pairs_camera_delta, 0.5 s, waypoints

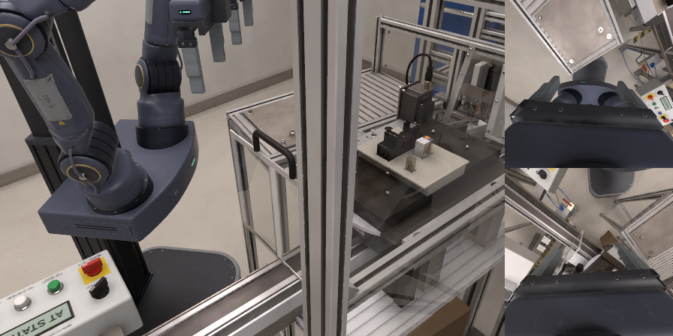R -70 -160 687, 9 81 58, 21 -59 78, 110. L -21 -309 948, 9 81 58, -21 59 -78, 110. Camera 510, -9 -81 -58

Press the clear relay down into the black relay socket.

R: position x=+6 y=+8 z=+3 rotation rx=-3.5 ry=-6.6 rz=-2.8 grip=-48 | L: position x=+0 y=+0 z=+0
